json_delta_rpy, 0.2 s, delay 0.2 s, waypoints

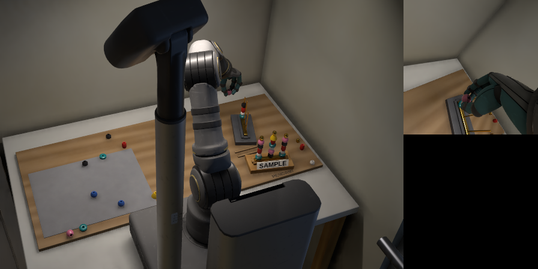R 501 -249 145, 0 0 -100, 27 -96 0, 12, tips 12 27 104, 20 52 105, 5 51 105. Base. Camera -686 390 1160, 67 -31 -67, -38 -92 5

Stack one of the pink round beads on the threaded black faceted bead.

{"arm": {"position": {"x": -18.9, "y": -45.5, "z": 12.2}, "rotation": {"roll": -0.2, "pitch": 0.4, "yaw": -8.5}, "grip": 0.00, "thumb": {"thumb_x": 1.1, "thumb_y": 7.0, "thumb_z": -2.1}, "index": {"index_x": -0.8, "index_y": -6.3, "index_z": -1.9}, "middle": {"middle_x": 0.0, "middle_y": -3.2, "middle_z": -1.6}}, "base": {"forward": 0.2, "left": 0.0, "turn_left": 0.0}}
